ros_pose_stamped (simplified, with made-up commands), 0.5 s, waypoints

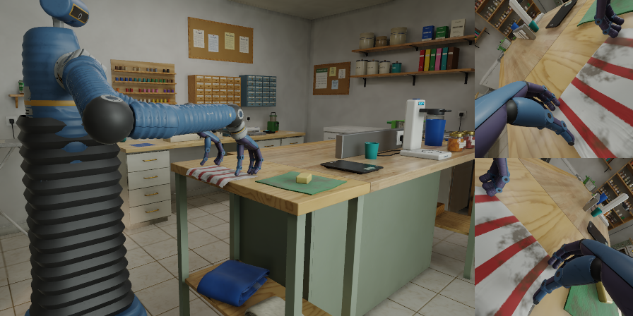R 482 -602 935, -8 0 -100, 99 10 -8, 60, tips 15 3 144, 22 78 143, 6 79 142, -11 80 138. L 487 -358 935, -7 1 -100, -98 17 7, 60, tips 15 -4 143, 24 -79 143, 6 -79 143, -11 -79 138. Camera -318 -1562 1210, 61 77 -17, 78 -62 0
right_pose: {position: {x: 0.4824, y: -0.6018, z: 0.9352}, orientation: {x: -0.671, y: -0.741, z: 0.027, w: 0.027}}
right_gripper: {position: 0.0600}
right_thumb: {thumb_x: 0.0149, thumb_y: 0.0034, thumb_z: 0.1435}
right_index: {index_x: 0.0224, index_y: 0.0779, index_z: 0.1427}
right_middle: {middle_x: 0.0063, middle_y: 0.0787, middle_z: 0.1420}
right_ring: {ring_x: -0.0105, ring_y: 0.0795, ring_z: 0.1376}
left_pose: {position: {x: 0.4874, y: -0.3585, z: 0.9353}, orientation: {x: 0.642, y: -0.766, z: -0.027, w: 0.023}}
left_gripper: {position: 0.0595}
left_thumb: {thumb_x: 0.0151, thumb_y: -0.0044, thumb_z: 0.1434}
left_index: {index_x: 0.0235, index_y: -0.0792, index_z: 0.1429}
left_middle: {middle_x: 0.0060, middle_y: -0.0787, middle_z: 0.1425}
left_ring: {ring_x: -0.0108, ring_y: -0.0795, ring_z: 0.1376}

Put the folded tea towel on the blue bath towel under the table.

right_pose: {position: {x: 0.3761, y: -0.6059, z: 0.9384}, orientation: {x: -0.551, y: -0.812, z: -0.161, w: -0.107}}
right_gripper: {position: 0.0607}
right_thumb: {thumb_x: 0.0150, thumb_y: 0.0032, thumb_z: 0.1435}
right_index: {index_x: 0.0225, index_y: 0.0788, index_z: 0.1418}
right_middle: {middle_x: 0.0060, middle_y: 0.0787, middle_z: 0.1424}
right_ring: {ring_x: -0.0105, ring_y: 0.0796, ring_z: 0.1375}
left_pose: {position: {x: 0.3895, y: -0.3497, z: 0.9397}, orientation: {x: 0.448, y: -0.878, z: 0.149, w: -0.074}}
left_thumb: {thumb_x: 0.0151, thumb_y: -0.0036, thumb_z: 0.1430}
left_index: {index_x: 0.0225, index_y: -0.0793, index_z: 0.1419}
left_middle: {middle_x: 0.0059, middle_y: -0.0792, middle_z: 0.1429}
left_ring: {ring_x: -0.0108, ring_y: -0.0793, ring_z: 0.1376}
